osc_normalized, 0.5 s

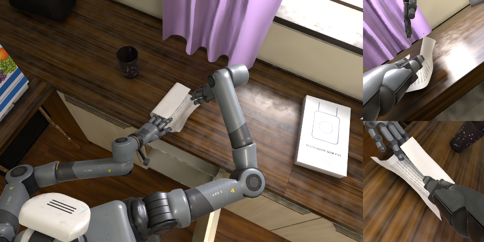R 415 -564 875, -27 -22 -94, 73 60 -35, 28, tips 58 103 74, 33 142 97, 6 153 102, -22 144 97. L 395 -310 764, 8 -28 -96, -61 75 -27, 28, tips 58 -103 74, 33 -142 97, 6 -153 101, -22 -144 97. Camera -48 -201 1883, 39 -19 -90, -33 -94 5

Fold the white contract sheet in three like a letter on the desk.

[0.102, 0.061, -0.346, -0.099, 0.113, -0.010, 0.42, 0.000, 0.000, 0.000, 0.000, 0.000, 0.000, 0.000, 0.000, 0.000, 0.000, 0.000, 0.000, -0.002, -0.004, -0.001, 0.000, 0.000, -0.001, 0.41, 0.000, 0.000, 0.000, 0.000, 0.000, 0.000, 0.000, 0.000, 0.000, 0.000, 0.000, 0.000]
